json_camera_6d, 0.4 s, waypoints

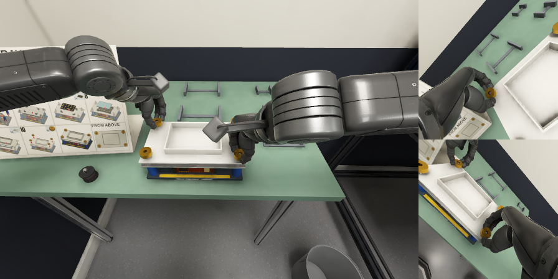R 74 32 410, 0 70 72, -22 -70 68, 22, tips 14 28 124, 24 65 126, 6 65 125, -10 41 57, -22 41 53. L -151 -54 493, 0 69 72, -20 70 -68, 22, tips 15 -28 124, 25 -65 126, 7 -65 125, -10 -41 57, -21 -40 52. Base. Head 1 35. Camera 420, 0 -69 -72
{"right": {"position": [0.074, 0.032, 0.410], "rotation": [-0.977, 0.157, -0.148, -0.215, -0.701, 0.680], "gripper": 0.022, "thumb": [0.014, 0.028, 0.124], "index": [0.024, 0.065, 0.126], "middle": [0.006, 0.065, 0.125], "ring": [-0.010, 0.041, 0.057], "little": [-0.022, 0.041, 0.053]}, "left": {"position": [-0.151, -0.054, 0.493], "rotation": [0.979, 0.148, -0.141, -0.205, 0.704, -0.680], "gripper": 0.022, "thumb": [0.015, -0.028, 0.124], "index": [0.025, -0.065, 0.126], "middle": [0.007, -0.065, 0.125], "ring": [-0.010, -0.041, 0.057], "little": [-0.021, -0.040, 0.052]}, "base": [0.000, 0.000, 0.000], "head": [0.013, 0.609]}

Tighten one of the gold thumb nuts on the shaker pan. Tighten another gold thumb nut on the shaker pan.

{"right": {"position": [0.072, 0.032, 0.410], "rotation": [-0.870, -0.351, 0.346, 0.493, -0.630, 0.600], "gripper": 0.007, "thumb": [0.019, 0.038, 0.122], "index": [0.023, 0.057, 0.123], "middle": [0.006, 0.060, 0.124], "ring": [-0.011, 0.043, 0.056], "little": [-0.022, 0.041, 0.051]}, "left": {"position": [-0.152, -0.054, 0.493], "rotation": [0.600, 0.575, -0.556, -0.800, 0.431, -0.417], "gripper": 0.007, "thumb": [0.017, -0.040, 0.121], "index": [0.023, -0.057, 0.124], "middle": [0.007, -0.062, 0.124], "ring": [-0.011, -0.042, 0.057], "little": [-0.021, -0.041, 0.051]}, "base": [0.000, 0.000, 0.000], "head": [0.012, 0.609]}
